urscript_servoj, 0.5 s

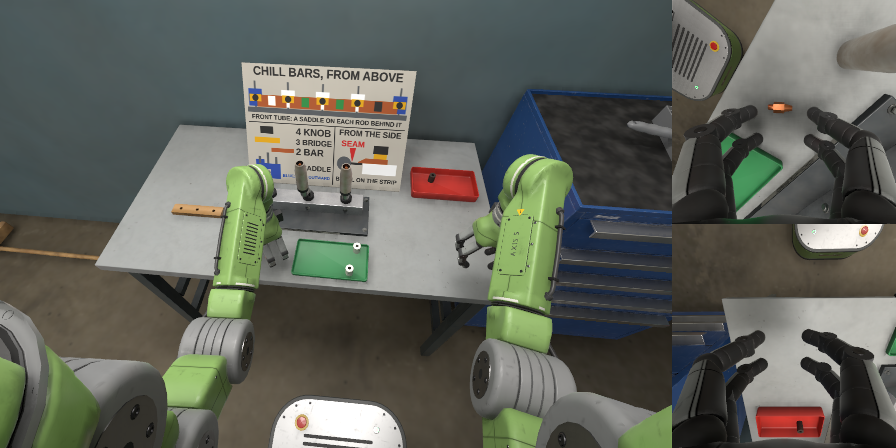R joints 13 -23 89 45 124 142 21, 473 -287 884, 0 0 -100, -1 100 0, 40, tips 18 -28 147, 18 28 147, -18 28 146, -18 -28 146. L joints 2 -4 46 66 129 136 -18, 510 214 788, 0 0 -100, 82 57 0, 55, tips 18 33 146, 18 -38 147, -18 -33 147, -18 33 146. Torso joints 669. Base. Head 5 55. Camera 105 6 1505, 57 5 -82, 9 -100 0
servoj([0.2255, -0.4065, 1.5496, 0.7826, 2.1725, 2.4814, 0.3653]) # right
rq_move(174) # right
set_thumb([0.018, -0.028, 0.147]) # right
set_index([0.018, 0.028, 0.147]) # right
set_middle([-0.018, 0.028, 0.146]) # right
set_ring([-0.018, -0.028, 0.146]) # right
servoj([0.0405, -0.0771, 0.7991, 1.1475, 2.2541, 2.3714, -0.3178]) # left
rq_move(144) # left
set_thumb([0.018, 0.033, 0.146]) # left
set_index([0.018, -0.038, 0.147]) # left
set_middle([-0.018, -0.033, 0.147]) # left
set_ring([-0.018, 0.033, 0.146]) # left
set_torso([0.669])
set_base([0.000, 0.000, 0.0000])
set_head([0.0858, 0.9589])

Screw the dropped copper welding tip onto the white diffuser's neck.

servoj([0.0391, -0.0746, 0.8057, 1.1436, 2.2443, 2.3837, -0.3172]) # left
rq_move(154) # left
set_index([0.018, -0.033, 0.147]) # left
set_base([0.000, 0.000, 0.0001])
set_head([0.0869, 0.9589])
